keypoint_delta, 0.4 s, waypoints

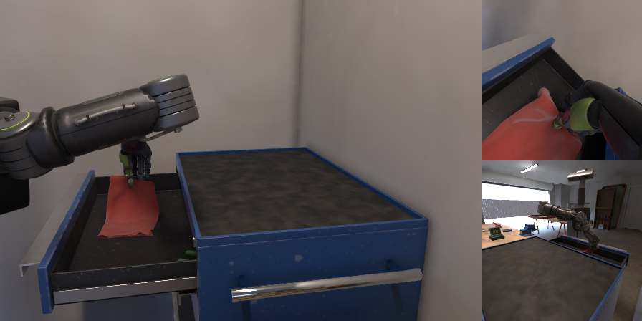R -302 330 1080, 2 99 -11, -20 11 97, 0, tips 16 42 113, 25 57 111, 6 58 115, -11 51 111, -28 53 98. Camera 428, 0 25 97, 100 0 0

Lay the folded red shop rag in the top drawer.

R491531539493505538493499539t502513496i500494498m500496499r500500500l500500500
